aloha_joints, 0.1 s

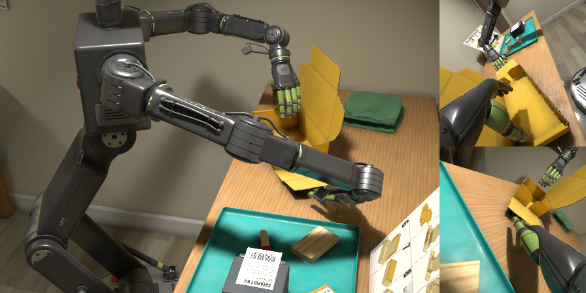R joints 77 38 -111 34 -29 78 66, 538 -325 832, -1 8 -100, -7 99 8, 27, tips 56 104 74, 27 141 100, 4 150 106, -17 143 101, -40 123 85. L joints 79 38 -84 84 112 -61 -53, 505 87 952, 0 -5 -100, 0 100 -5, 96, tips 15 9 124, 21 -102 125, 4 -103 125, -13 -102 121, -28 -101 104. Torso joints 445. Base. Camera 67 -1422 1732, 14 85 -50, 98 -17 -2
[1.376, 0.660, -1.465, 1.463, 1.958, -1.063, -0.924, 1.00, 0.015, 0.009, 0.124, 0.021, -0.102, 0.125, 0.004, -0.103, 0.125, -0.013, -0.102, 0.121, -0.028, -0.101, 0.104, 1.336, 0.655, -1.930, 0.590, -0.510, 1.362, 1.160, 0.28, 0.056, 0.104, 0.074, 0.027, 0.141, 0.100, 0.004, 0.150, 0.106, -0.017, 0.143, 0.101, -0.040, 0.123, 0.085, 0.445, 0.000, 0.000, 0.000]

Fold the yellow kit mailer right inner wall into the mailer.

[1.395, 0.566, -1.504, 1.455, 1.932, -0.967, -0.815, 1.00, 0.015, 0.014, 0.122, 0.021, -0.107, 0.124, 0.004, -0.108, 0.124, -0.013, -0.109, 0.120, -0.028, -0.107, 0.101, 1.340, 0.658, -1.930, 0.598, -0.511, 1.361, 1.163, 0.28, 0.055, 0.104, 0.074, 0.026, 0.144, 0.096, 0.004, 0.154, 0.101, -0.017, 0.145, 0.097, -0.040, 0.123, 0.085, 0.444, 0.000, 0.000, 0.000]
